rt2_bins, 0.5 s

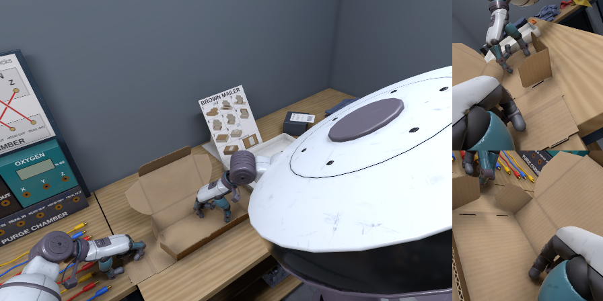R 670 -110 22, 0 0 -100, 76 65 0, 50, tips 21 10 153, 21 105 154, 9 54 93. L 681 204 4, 3 -17 -98, -8 98 -17, 22, tips 24 -29 133, 25 -87 135, 9 -54 93. Base. Camera 16 202 808, 70 -42 -57, -56 -82 -9

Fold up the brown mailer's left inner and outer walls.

0 128 128 128 128 128 128 180 128 129 127 127 128 129 128 128 128 128 121 128 128 128 128 208 128 128 128 128 128 128 128 128 128 128 128 128
